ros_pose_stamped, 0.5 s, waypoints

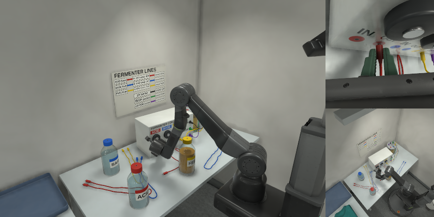R 654 34 832, 57 -62 -54, -9 -70 70, 12. Base. Camera -232 806 1537, 70 -63 -33, -68 -73 -3
pose: {position: {x: 0.6537, y: 0.0336, z: 0.8317}, orientation: {x: 0.875, y: 0.073, z: 0.294, w: 0.377}}
gripper: {position: 0.0123}
base: {forward: 0.0000, left: 0.0000, turn_left: 0.000}

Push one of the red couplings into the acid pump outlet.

pose: {position: {x: 0.6652, y: 0.0327, z: 0.8317}, orientation: {x: 0.874, y: 0.075, z: 0.298, w: 0.376}}
gripper: {position: 0.0002}
base: {forward: 0.0001, left: 0.0000, turn_left: 0.000}
